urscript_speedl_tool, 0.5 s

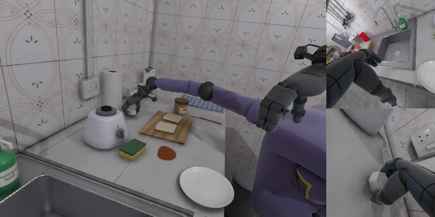R -130 412 946, -11 97 23, -90 0 -44, 40, tips 15 10 106, 26 66 106, 7 66 106. L 248 122 324, 0 100 0, 89 0 45, 83, tips 17 11 104, 26 -92 107, 7 -92 107. Camera 436, 4 36 93, 99 -12 0

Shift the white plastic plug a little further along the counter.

speedl(in_tool([-0.002, 0.003, -0.003, 0.00, 0.00, -0.01]), a=5) # right
rq_move(177) # right
set_thumb([0.000, 0.000, 0.000]) # right
set_index([0.000, 0.000, 0.000]) # right
set_middle([0.000, 0.000, 0.000]) # right
speedl(in_tool([0.000, 0.000, 0.000, 0.00, 0.00, 0.00]), a=5) # left
rq_move(0) # left
set_thumb([0.000, 0.000, 0.000]) # left
set_index([0.000, 0.000, 0.000]) # left
set_middle([0.000, 0.000, 0.000]) # left
